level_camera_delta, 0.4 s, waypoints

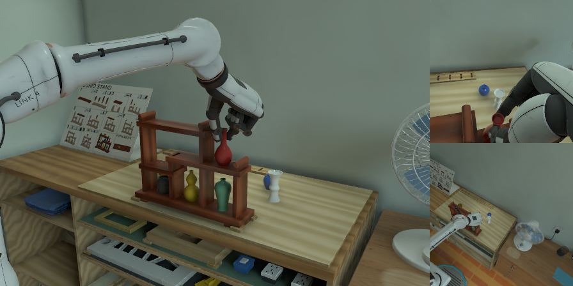R 26 240 910, -19 90 39, 90 0 43, 1, tips 22 50 176, 23 81 178, 9 64 89, -15 61 80, -31 59 73. Base. Camera 475, 0 28 96, 100 0 0

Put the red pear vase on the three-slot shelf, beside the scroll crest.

R500500501500500500504t500496500i500502500m500499500r500500500l501499500 B500500500
